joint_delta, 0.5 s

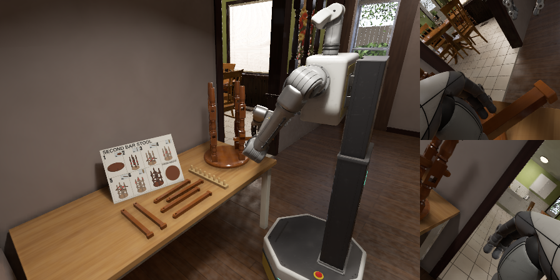R joints -29 71 -20 113 -37 -22 103, 424 -481 802, 34 -1 -94, 94 -3 34, 44, tips 14 21 134, 25 81 136, 6 81 135, -11 82 131. L joints 30 6 -65 105 13 -74 28, 459 -163 788, 1 0 -100, -61 80 -1, 44, tips 14 -20 134, 25 -81 135, 7 -81 135, -11 -82 132. Torso joints 741. Base. Camera -199 1210 1411, 56 -73 -39, -80 -60 -4

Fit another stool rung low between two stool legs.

R502500498499500499499501t500500500r499499500 L476416397475389449593501t500500500i501500500m500500500r500500500 B500500500
